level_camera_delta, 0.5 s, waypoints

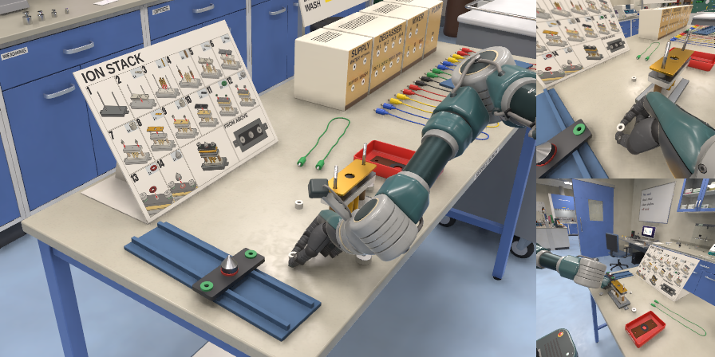R 49 622 819, -61 78 11, 19 1 98, 5, tips 16 32 124, 16 58 126, 7 45 65, -10 42 58, -22 41 52. Base. Camera 636, 0 50 87, 100 0 0

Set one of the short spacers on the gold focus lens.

R500490501500500494517t499488500i499515500m500500502r500499504l501498503 B500500500
